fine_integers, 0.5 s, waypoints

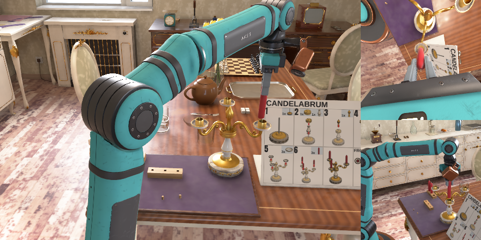R 352 -578 347, 0 1 -100, 86 -50 0, 19. Camera -440 -2 730, 83 -31 -46, -35 -94 0
35173,-57808,34744,-27196,-15643,-123,1925

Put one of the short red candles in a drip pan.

34877,-58256,34115,-27217,-15656,-70,0
